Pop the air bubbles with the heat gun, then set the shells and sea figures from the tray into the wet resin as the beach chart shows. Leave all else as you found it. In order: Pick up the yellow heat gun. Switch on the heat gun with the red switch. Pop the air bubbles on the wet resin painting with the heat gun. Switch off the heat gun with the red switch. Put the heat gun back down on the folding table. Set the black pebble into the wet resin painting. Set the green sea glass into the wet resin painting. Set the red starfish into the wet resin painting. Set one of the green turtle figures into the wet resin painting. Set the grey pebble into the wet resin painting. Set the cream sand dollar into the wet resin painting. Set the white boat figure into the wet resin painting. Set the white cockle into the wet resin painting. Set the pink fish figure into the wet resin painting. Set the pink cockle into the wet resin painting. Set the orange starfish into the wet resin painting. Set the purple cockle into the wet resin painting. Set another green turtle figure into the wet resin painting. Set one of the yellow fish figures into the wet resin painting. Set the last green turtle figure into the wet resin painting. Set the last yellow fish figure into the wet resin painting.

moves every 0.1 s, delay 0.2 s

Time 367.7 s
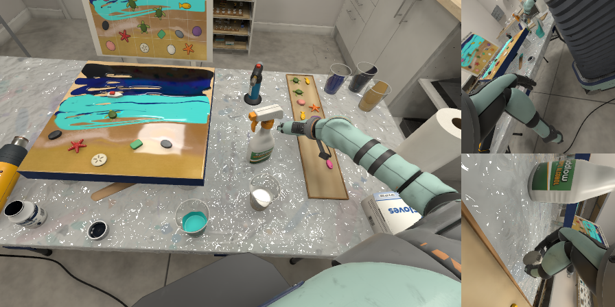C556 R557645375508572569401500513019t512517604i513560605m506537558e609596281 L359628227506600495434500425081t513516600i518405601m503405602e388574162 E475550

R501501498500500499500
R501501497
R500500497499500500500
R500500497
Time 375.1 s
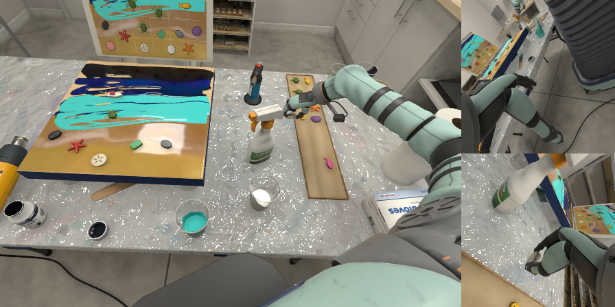C556 R558629378503597523401499515014t513520605i513557605m506536559e608577301 L359627227506600495434500425081t513516600i518405601m503405602e388574161 E475550

R493478508497501501500
R492479508496501501500
R490480507496501501500
R487481506
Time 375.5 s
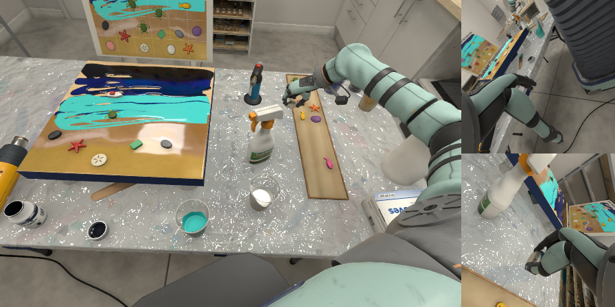C556 R556621381503598519401500517014t513520605i513557605m506536559e606574305 L359627227506600495434500425081t513516600i518405601m503405602e388574161 E475550

R484483505498500500500
R483485504497500500500
R482486503498500501500
R480487503499500501500
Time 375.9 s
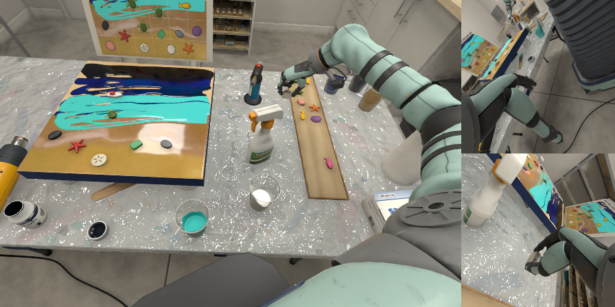C556 R550613384502599514402500518014t513520605i513557605m506536559e602570311 L359627227505600495434500425081t513516600i518405601m503405602e388574161 E475550

R479489502
R478491500499500500500
R477492500
R477494500
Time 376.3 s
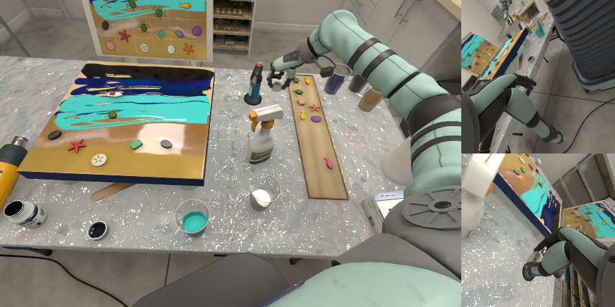C556 R539608386502599511402500518014t513520605i513557605m506536559e595569316 L359627227505600495434500425081t513516600i518405601m503405602e388574161 E475550

R477495499
R477496498
R477497498501500501500
R478497497
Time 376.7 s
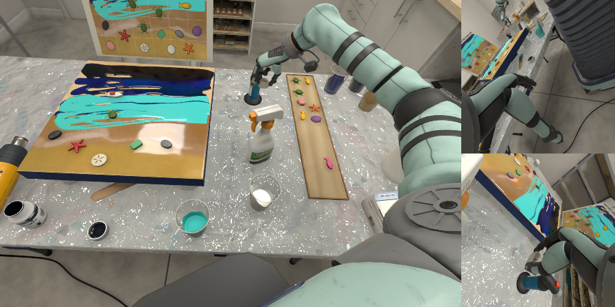C556 R529606386502599510402500518014t513520605i513557605m506536559e590569320 L359627227506600495434500425081t513516600i518405601m503405602e388574161 E475550

R477496495501500500500
R477497493502500500500
R478498492502500500500
R479499491502500500500
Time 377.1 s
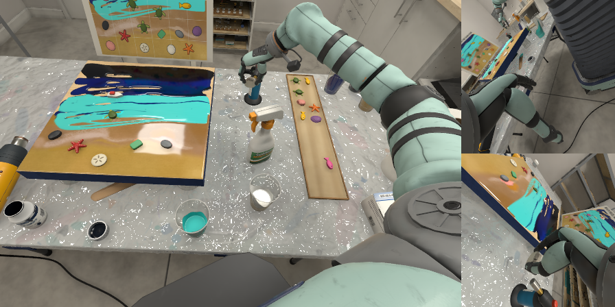C556 R520605385502599511402500518014t513520605i513557605m506536559e586570322 L359627227506600495434500425081t513516600i518405601m503405602e388574161 E475550

R480500489502500500500
R480500488503500500500
R480500488503500500500
R480500487503499500500
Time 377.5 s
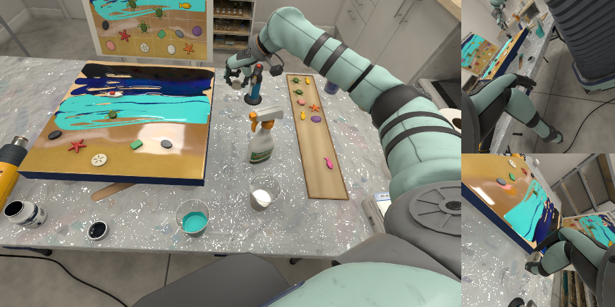C556 R508606381503599515402500518014t513520605i513557605m506536559e583571323 L359627227506600495434500425081t513516600i518405601m503405602e388574161 E475550

R480500487503499500500
R481501487503500500500
R481502488503500500500
R481502488503500500500
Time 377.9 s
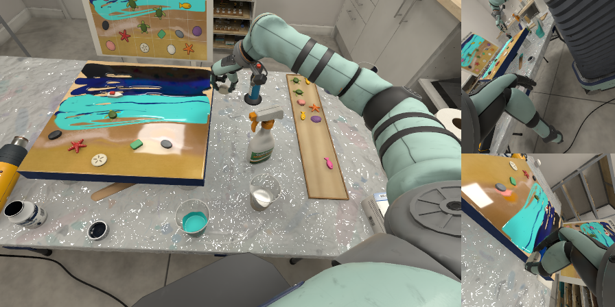C556 R500606376503598519402500517014t513520605i513557605m506536559e580572324 L359628227506600495434500425081t513516600i518405601m503405602e388574161 E475550

R481501487503500499500
R481501487504500499500
R481501486505500500500
R482501484505500500500
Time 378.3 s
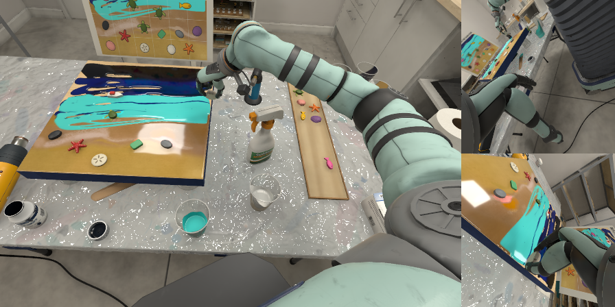C556 R490608370504597524402500517014t513520605i513557605m506536559e575575325 L359628227506600495434500425081t513516600i518405601m503405602e388574161 E475550

R483501484505500499500
R484500483506500499500
R485500483507500499500
R486501482507500499500
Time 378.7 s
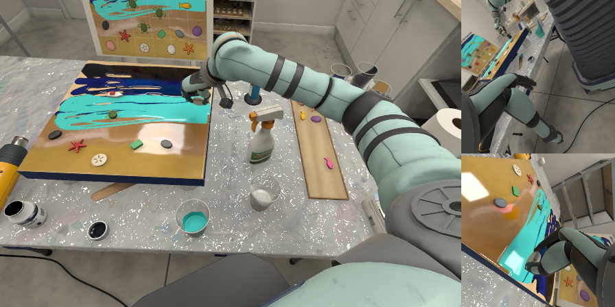C556 R482608365505595531402500518014t513520605i513557605m506536559e571577325 L359628227506600495434500425081t513516600i518405601m503405602e388574161 E475550

R486502480508500499500
R486502481508500499500
R486503481508500498500
R486503481509500498500
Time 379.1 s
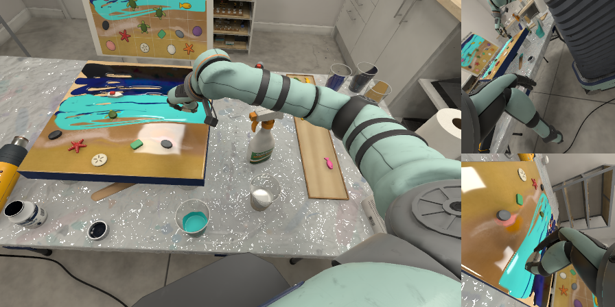C556 R475609357507591542402500518014t513520605i513557605m506536559e566580325 L359628227506600495434500425081t513516600i518405601m503405602e388574161 E475550

R487502481509500499500
R488502480509500499500
R488502479509499498500
R488503480509500498500
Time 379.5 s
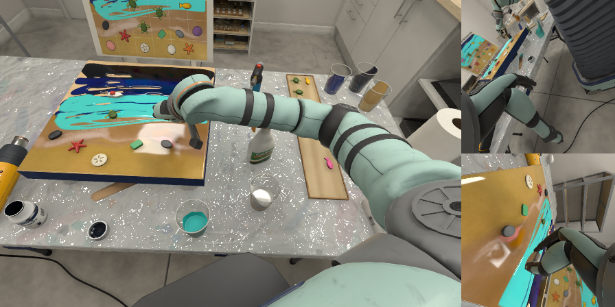C556 R468611349510583555402500518014t513520605i513557605m506536559e558586323 L359628227506600495434500425081t513516600i518405601m503405602e388574161 E475550

R488503480508500499500
R487503479508500499500
R487504479509500499500
R488505480509500498500t500502500i500498500
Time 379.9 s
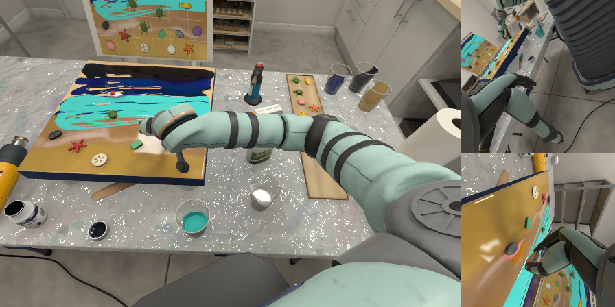C556 R463612341511576564402500518014t513520605i513557605m506536559e552590321 L359628227506600495434500425081t513516600i518405601m503405602e388574161 E475550

R489505480509500498500
R505497504498500501500t500504500i500497500m500500503
R510494513t500504500i500496500
Rt500504500i500496500
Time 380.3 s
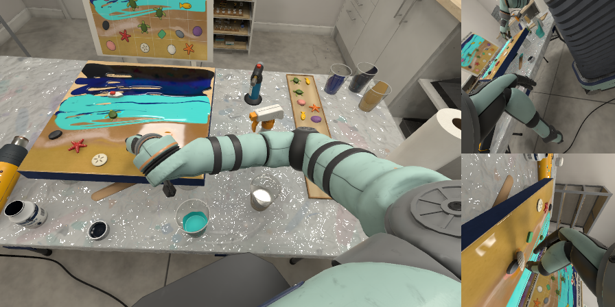C556 R457615333514566574402500518010t513523604i513554605m506536559e544595316 L360628227506600495434500425081t513516600i518405601m503405602e388574161 E475550

Rt500504500i500496500
Rt499504500i500495500
Rt499504500i500495500
Rt500504500i501495500
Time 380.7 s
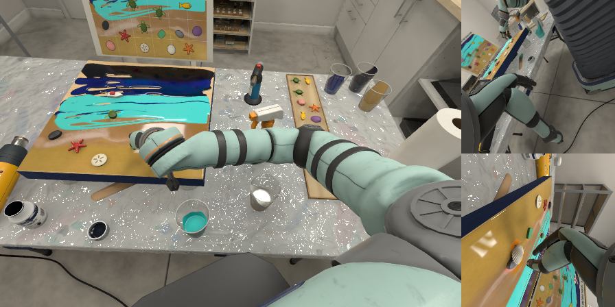C556 R459614336513570570402500518003t513527604i513550605m506536562e547593317 L359627227506600495434500425081t513516600i518405601m503405602e388574161 E475550

Rt500498500i500500501
R502499500499501501500t500491500i499511500
R501499500498503501500t500486500i499516499
R500498499497506501500t500483500i499519499
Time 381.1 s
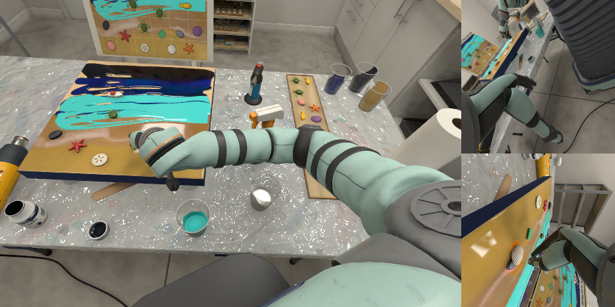C556 R459614336513570570402500518000t513531604i514546606m506536562e547593318 L360628227506600495434500425081t513516600i518405601m503405602e388574161 E475550

R500498499497508502500
R500498499496510503500
R499499499494512503500
R499498499494512503500
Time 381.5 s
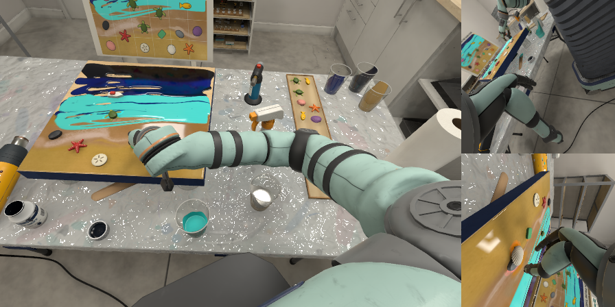C556 R459614336517574565404498528025t513513605i513566605m506536562e543597315 L359628227506600495434500425081t513516600i518405601m503405602e388574161 E475550

R500498499495512503500e486506491
R500499498495512503500
R499499499494512503500
R499498499494512503500
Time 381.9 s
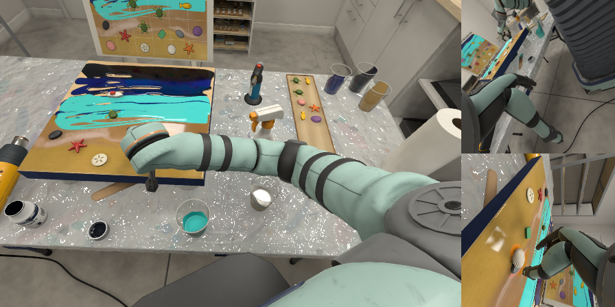C556 R458614335525581554411497545028t512511604i512567605m506536562e537600310 L360628227506600495434500425081t513516600i518405601m503405602e388574161 E475550

R500497499495512503500
R501499499495512503500
R501501499495513503500
R501502500496512503500
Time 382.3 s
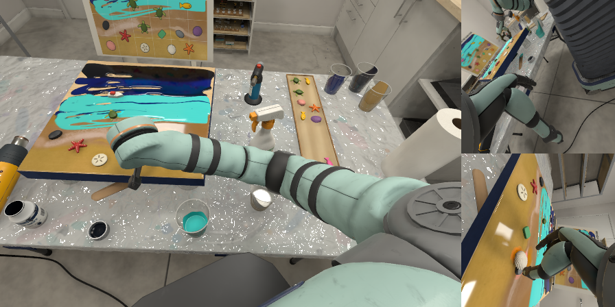C556 R458614335530586541421499561028t512511604i512567605m506536562e531603304 L360628227506600495434500425081t513516600i518405601m503405602e389574161 E475550

R501504501497510503500
R502505501498508502500
R503504501499507502500e497500498
R503503501499506502500
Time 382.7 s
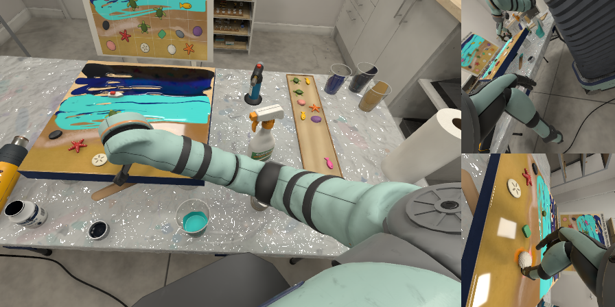C556 R458616334532590530432500573028t512511604i512567605m506536562e528605301 L360628227506600495434500425081t513516600i518405601m503405602e389574161 E475550

R502501501499504501500
R501500500
hold
hold
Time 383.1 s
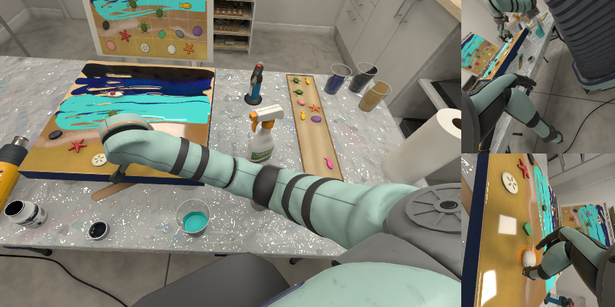C556 R458618335533591525439500579028t512511604i512567605m506536562e527605299 L360628227506600495434500425081t513516600i518405601m503405602e388574161 E475550

R501499500500500501500
R502500500
R502501501
R502502501
